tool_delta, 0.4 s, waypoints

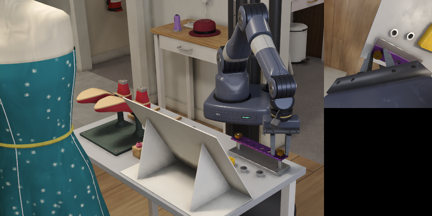R 338 787 1421, 0 100 0, -99 0 12, 33. Camera 1663, -2 40 92, 100 6 0

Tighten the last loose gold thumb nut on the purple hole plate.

R500499500500500500489
